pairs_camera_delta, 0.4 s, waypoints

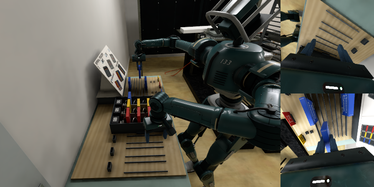R -6 -216 1273, 5 83 55, -100 5 2, 15. L 72 199 657, 1 81 59, -96 16 -21, 72. Base. Camera 678, -5 -84 -55

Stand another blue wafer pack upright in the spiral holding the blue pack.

R: position x=-5 y=+50 z=-136 rotation rx=-2.0 ry=+0.0 rz=+0.2 grip=-4 | L: position x=+0 y=+0 z=+0 rotation rx=+0.0 ry=+0.1 rz=+0.1 grip=-1 | base forward=+0 left=+0 turn_left=+0.0
